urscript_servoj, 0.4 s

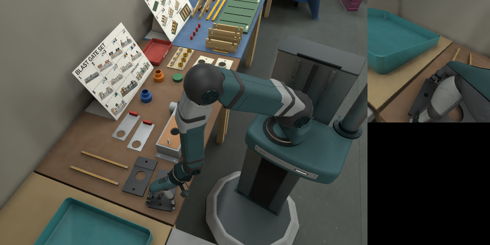R joints 40 51 130 -44 35, 438 -274 833, 36 14 -92, 39 -92 1, 61, tips 16 -6 124, 15 97 126, 6 43 74. Torso joints 705. Base. Camera 677 58 1801, -50 -39 -78, -57 82 -4
servoj([0.6954, 0.8909, 2.2623, -0.7648, 0.6071])
rq_move(92)
set_thumb([0.016, -0.006, 0.124])
set_index([0.015, 0.097, 0.126])
set_middle([0.006, 0.043, 0.074])
set_torso([0.705])
set_base([0.000, 0.000, 0.0000])

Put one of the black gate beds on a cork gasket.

servoj([0.6950, 0.8941, 2.2603, -0.7659, 0.6072])
rq_move(137)
set_thumb([0.015, 0.010, 0.126])
set_index([0.015, 0.086, 0.128])
set_middle([0.006, 0.043, 0.071])
